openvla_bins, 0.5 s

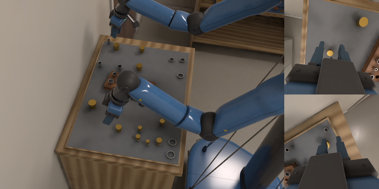R -127 -296 1496, -26 51 82, 45 -69 57, 27. L -125 81 1163, -36 54 76, 17 -76 62, 40. Base. Camera 1070, 4 -63 -78

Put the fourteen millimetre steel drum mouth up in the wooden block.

103 135 140 126 133 128 73 122 153 104 129 124 129 109 128 128 128
